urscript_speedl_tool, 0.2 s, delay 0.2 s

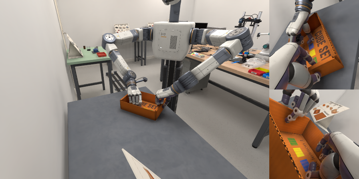R 17 502 709, 10 89 -45, 21 -46 -86, 14, tips 18 28 105, 17 72 107, 6 43 74, -10 40 66, -21 39 59. L 146 472 684, -8 100 3, 91 8 -40, 3, tips 16 -35 123, 16 -61 124, 7 -44 67, -10 -42 60, -22 -40 54. Camera 1367, -1 47 88, 100 1 0

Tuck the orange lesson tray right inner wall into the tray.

speedl(in_tool([0.000, 0.000, 0.000, 0.00, 0.00, 0.00]), a=5) # right
rq_move(177) # right
set_thumb([0.000, 0.000, 0.000]) # right
set_index([0.000, 0.000, 0.000]) # right
set_middle([0.000, 0.000, 0.000]) # right
set_ring([0.000, 0.000, 0.000]) # right
set_little([0.000, 0.000, 0.000]) # right
speedl(in_tool([0.000, 0.001, -0.006, 0.24, 0.01, 0.00]), a=5) # left
rq_move(255) # left
set_thumb([0.002, -0.013, -0.005]) # left
set_index([0.006, 0.013, -0.007]) # left
set_middle([0.000, 0.000, -0.006]) # left
set_ring([0.000, 0.000, 0.000]) # left
set_little([-0.001, -0.005, -0.004]) # left
